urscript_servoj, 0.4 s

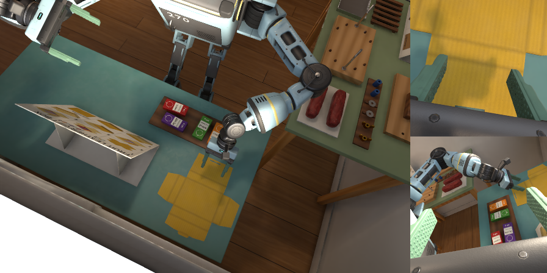R joints 109 34 -33 80 -56 87 -17, 533 -141 490, -6 94 -32, 95 -5 -30, 110. L joints 117 55 -109 104 -128 49 62, 614 296 72, 59 -5 -80, -9 -100 0, 73. Torso joints 398. Base. Camera 904 273 1069, -38 -5 -93, -34 94 9
servoj([1.9069, 0.5940, -0.5744, 1.3935, -0.9842, 1.5218, -0.2940]) # right
rq_move(0) # right
servoj([2.0467, 0.9622, -1.9010, 1.8123, -2.2407, 0.8537, 1.0765]) # left
rq_move(85) # left
set_torso([0.398])
set_base([0.000, 0.000, 0.0000])

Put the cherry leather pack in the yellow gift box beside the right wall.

servoj([1.9115, 0.5930, -0.5745, 1.3924, -0.9845, 1.5226, -0.2919]) # right
servoj([2.1210, 1.0524, -1.9541, 2.0269, -2.1381, 0.7276, 0.7714]) # left
rq_move(99) # left
set_torso([0.397])
